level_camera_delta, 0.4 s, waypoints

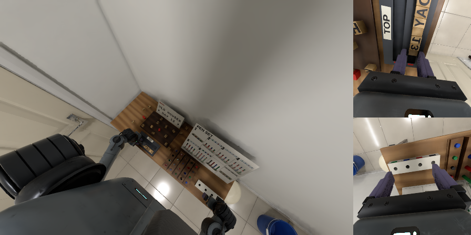R 207 831 -212, 0 100 0, -80 0 60, 94. L -296 930 162, 0 100 0, -62 0 -78, 29. Base. Head 37 69. Camera 970, 0 93 36, 100 0 0

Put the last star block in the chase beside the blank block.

R500500500 L590471521500529500505 B500500500 E500500
